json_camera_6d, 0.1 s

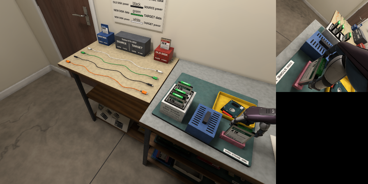R 380 133 485, 0 70 72, -82 -41 40, 44, tips 12 1 105, 12 78 106, 6 37 61, -9 34 54, -18 33 49. Base. Camera 550, 0 -70 -72
{"arm": {"position": [0.380, 0.133, 0.485], "rotation": [-0.573, 0.587, -0.572, -0.820, -0.412, 0.398], "gripper": 0.044, "thumb": [0.012, 0.001, 0.105], "index": [0.012, 0.078, 0.106], "middle": [0.006, 0.037, 0.061], "ring": [-0.009, 0.034, 0.054], "little": [-0.018, 0.033, 0.049]}, "base": [0.000, 0.000, 0.000]}

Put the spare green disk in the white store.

{"arm": {"position": [0.380, 0.133, 0.485], "rotation": [-0.573, 0.588, -0.571, -0.820, -0.412, 0.398], "gripper": 0.029, "thumb": [0.013, 0.026, 0.104], "index": [0.013, 0.055, 0.106], "middle": [0.006, 0.037, 0.057], "ring": [-0.009, 0.033, 0.052], "little": [-0.017, 0.034, 0.047]}, "base": [0.000, 0.000, 0.000]}
